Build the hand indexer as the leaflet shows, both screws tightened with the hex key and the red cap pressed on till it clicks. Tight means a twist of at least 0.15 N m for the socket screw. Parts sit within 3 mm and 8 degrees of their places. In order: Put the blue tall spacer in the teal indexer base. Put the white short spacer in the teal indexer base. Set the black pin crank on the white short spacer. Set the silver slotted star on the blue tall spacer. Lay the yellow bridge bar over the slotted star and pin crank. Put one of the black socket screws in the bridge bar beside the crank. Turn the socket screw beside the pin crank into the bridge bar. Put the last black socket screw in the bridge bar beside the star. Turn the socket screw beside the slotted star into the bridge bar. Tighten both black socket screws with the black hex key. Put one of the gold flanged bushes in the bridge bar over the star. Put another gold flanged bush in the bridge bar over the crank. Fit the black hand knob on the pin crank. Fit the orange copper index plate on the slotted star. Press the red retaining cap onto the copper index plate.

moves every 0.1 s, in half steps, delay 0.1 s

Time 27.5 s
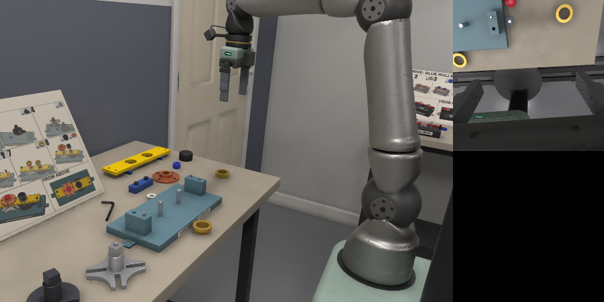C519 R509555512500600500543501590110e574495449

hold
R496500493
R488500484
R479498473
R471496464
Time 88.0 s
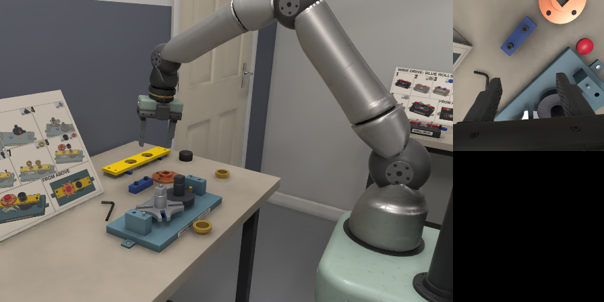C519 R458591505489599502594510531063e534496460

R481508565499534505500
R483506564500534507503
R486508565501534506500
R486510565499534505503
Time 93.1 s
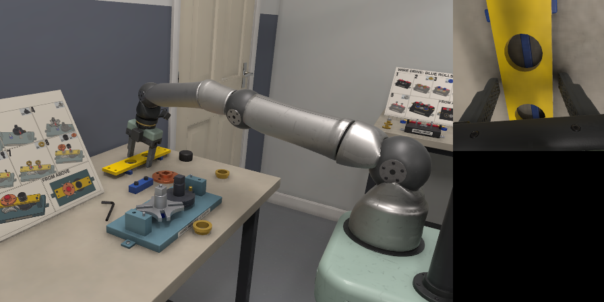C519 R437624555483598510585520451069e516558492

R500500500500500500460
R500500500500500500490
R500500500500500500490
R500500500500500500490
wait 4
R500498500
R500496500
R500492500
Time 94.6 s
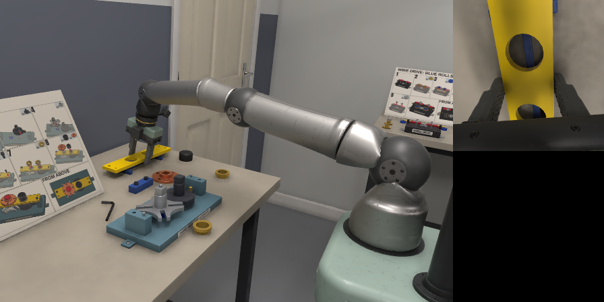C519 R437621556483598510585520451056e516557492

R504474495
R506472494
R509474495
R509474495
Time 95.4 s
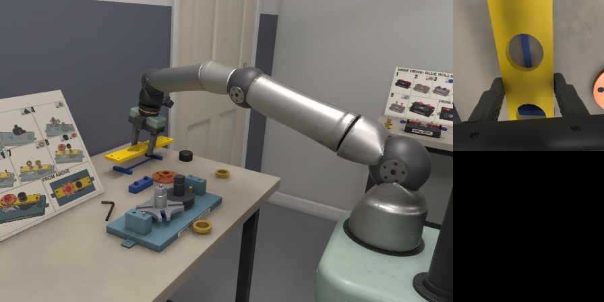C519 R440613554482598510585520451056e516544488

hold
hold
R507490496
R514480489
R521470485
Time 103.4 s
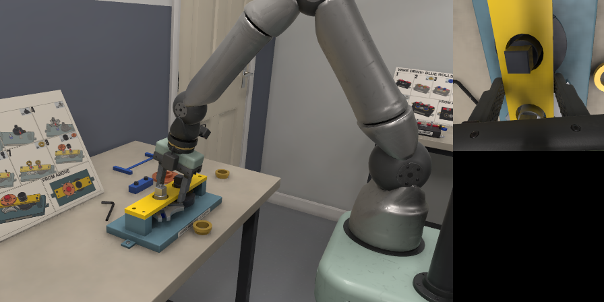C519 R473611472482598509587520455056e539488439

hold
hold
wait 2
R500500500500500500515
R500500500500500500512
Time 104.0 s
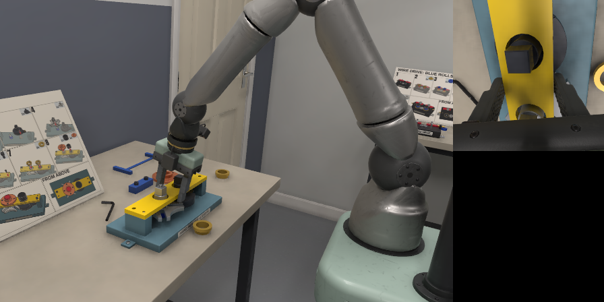C519 R473611472483598509587520455059e539488439

hold
hold
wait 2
R505470497
R509440495
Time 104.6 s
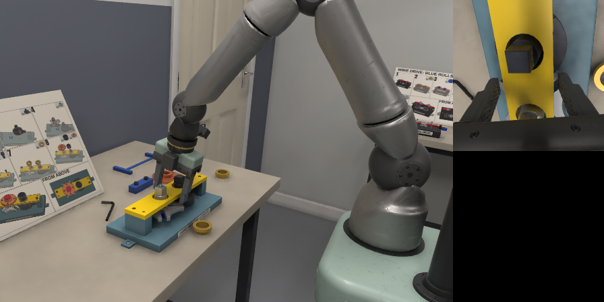C519 R473611472483598509587520455068e539488439

R502438499500494500500
R491452508501490497497
R489456513501488495500
R490458515501486497500
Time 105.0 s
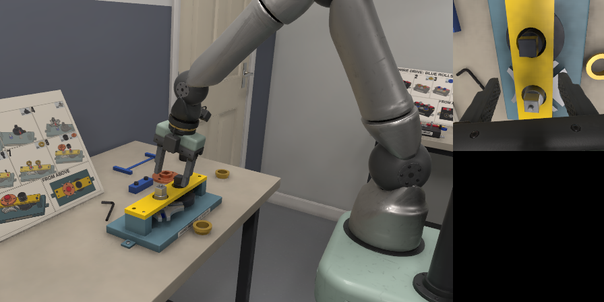C519 R473599472483598508589519458065e546483438

R489476521501480497500
R488496526501472495495
R484506528501468495500
R483506529501466497497
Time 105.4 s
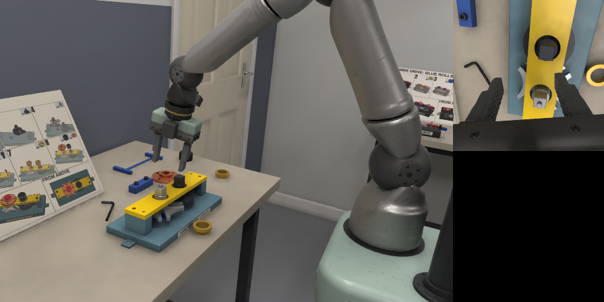C519 R471593477485599507595516473060e546484441

R484506531501466497500
R485506530500468496497
R485506530501468495500
R484504531502468496497
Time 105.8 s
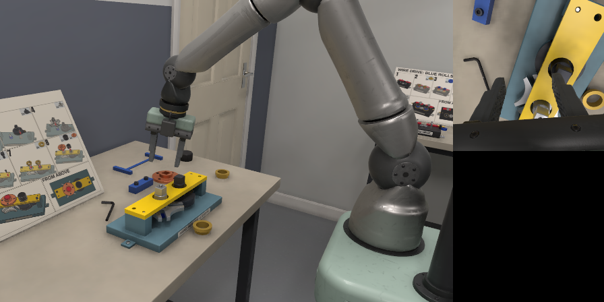C519 R467595483487599503599513499054e542487447

R484502531501468497500
R484502531500468496497
R484504531501468495500
R484504531502468496500
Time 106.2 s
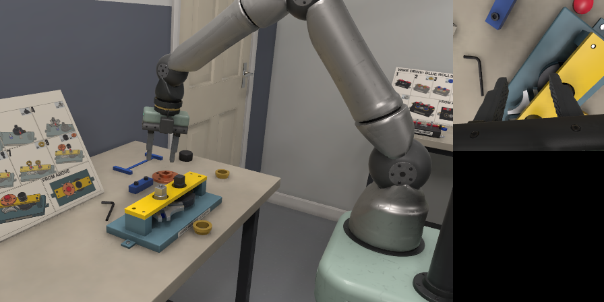C519 R464595490490599501597510524048e538491453

R485504530501468497500
R485504530501468497495
R484504531502468496500
R484504531501468495497
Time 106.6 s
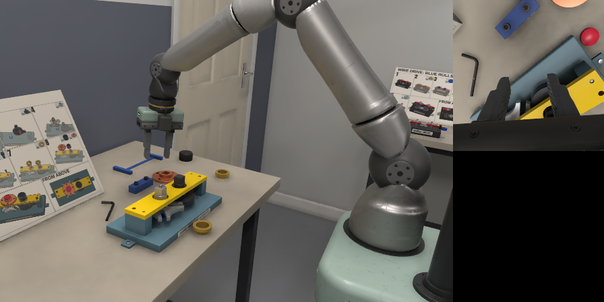C519 R461596496492600500589507545043e534495458

R484504531501468495500
R486506532501468497497
R487506529501468497500
R485504530502468496497
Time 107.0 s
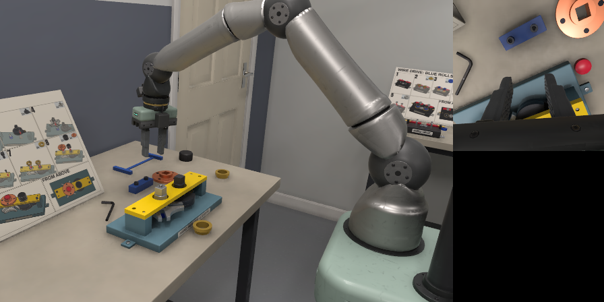C519 R457597503496600499575503566037e530500464

R482506528502468496500
R483510529501470497497
R487528524501476497500
R490546518502484499500
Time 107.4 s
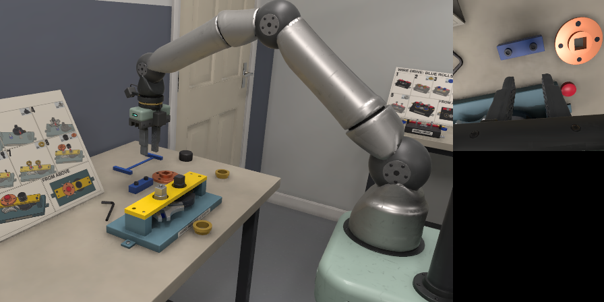C519 R453599511499600500555501584031e527507470

R490548515500488500500
R492540514500490500497
R495528508500494500500
R495518503500496500500
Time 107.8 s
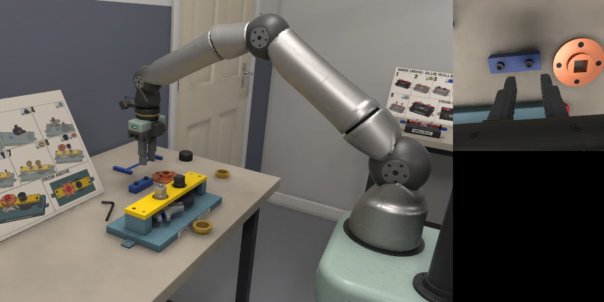C519 R451608515500600500545500589028e523513473

R498510504
hold
hold
hold
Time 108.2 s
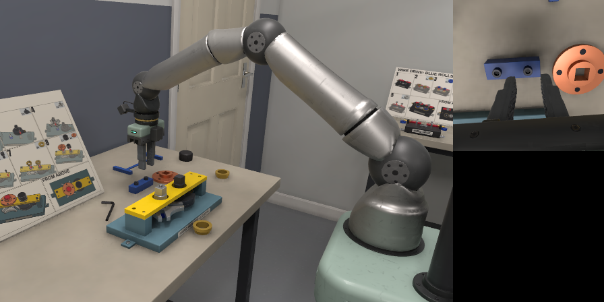C519 R450611515500600500544500590028e522515474

R500506500
R500514500500500500497
R500522500
R502526499500500500497
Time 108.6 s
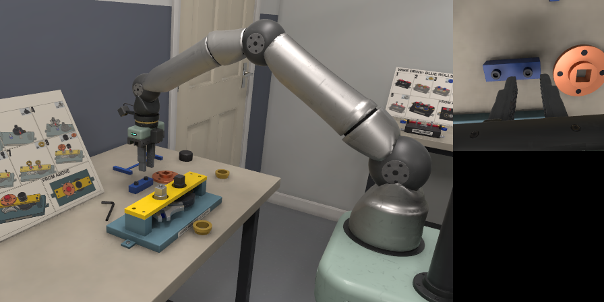C519 R450613515500600500544500590025e522516475

R500528500
R498528501
R498522501
R500514500
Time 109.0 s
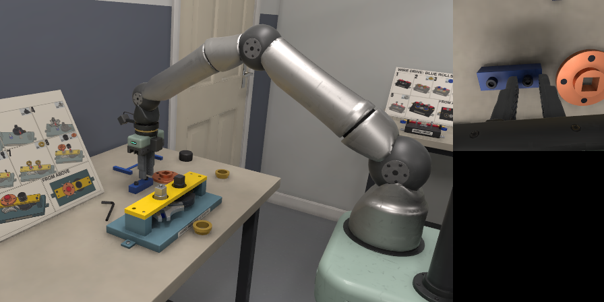C519 R450619515500600500544500590024e520519475

R500508500501500502500
hold
hold
R498500501500500500495
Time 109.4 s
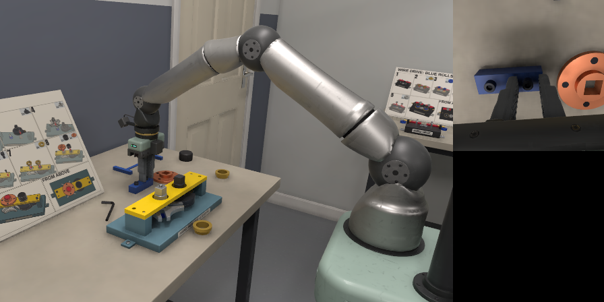C519 R450621515500600500544500590024e520519476

R497502499
R499502498500500500493
R499502498500500500493
R500502500500500500494
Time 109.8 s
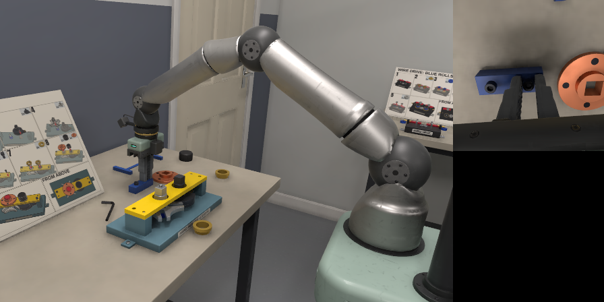C519 R450621515500600500544500590012e520520475

hold
hold
R501502502500500500496
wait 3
R500496500
R500490500
R500480500
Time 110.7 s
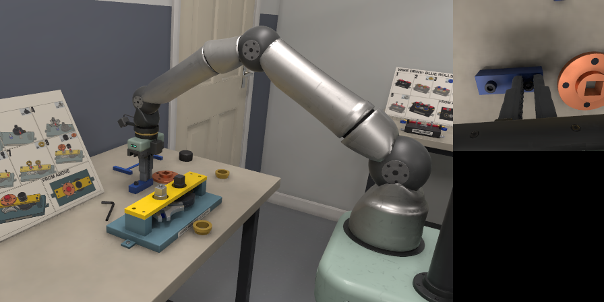C519 R450621515500600500544500590012e520519476

R500474500
R500472500
R501472497
R502466499
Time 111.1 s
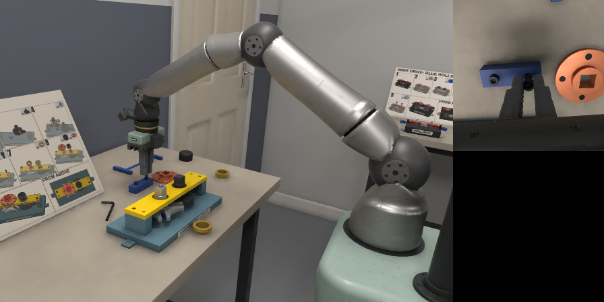C519 R450615515499600500544500590012e521517475

R504458500
R524452493
R543448483
R552446478
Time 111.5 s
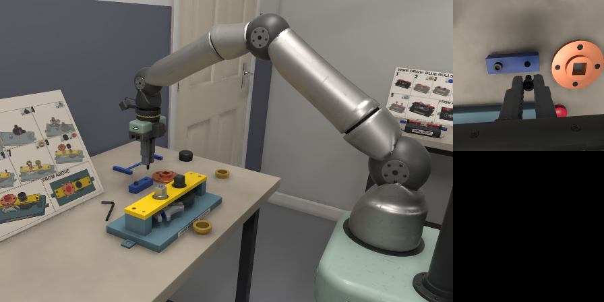C519 R452607514499600500544500590012e525511473

R549454477
R549472477
R549488477
R551496476
